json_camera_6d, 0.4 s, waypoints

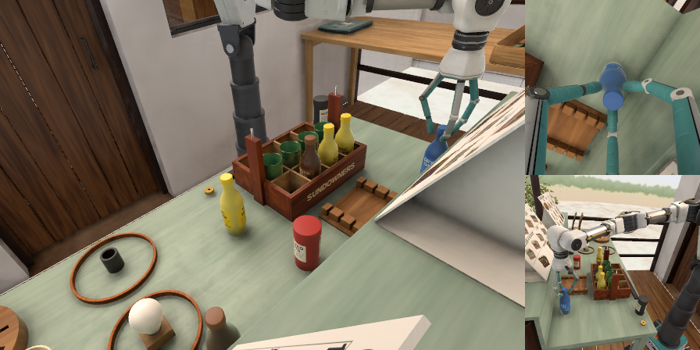R 441 -103 762, 9 79 60, 66 41 -64, 34, tips 0 -24 200, 20 11 199, -20 12 199. Base. Camera 566, -9 -79 -60
{"arm": {"position": [0.441, -0.103, 0.762], "rotation": [0.749, -0.453, 0.483, 0.656, 0.406, -0.636], "gripper": 0.034, "thumb": [0.000, -0.024, 0.200], "index": [0.020, 0.011, 0.199], "middle": [-0.020, 0.012, 0.199]}, "base": [0.000, 0.000, 0.000]}

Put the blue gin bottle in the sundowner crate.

{"arm": {"position": [0.441, -0.103, 0.762], "rotation": [0.748, -0.452, 0.486, 0.658, 0.404, -0.636], "gripper": 0.019, "thumb": [0.000, -0.014, 0.200], "index": [0.014, 0.008, 0.199], "middle": [-0.013, 0.008, 0.199]}, "base": [0.000, 0.000, 0.000]}
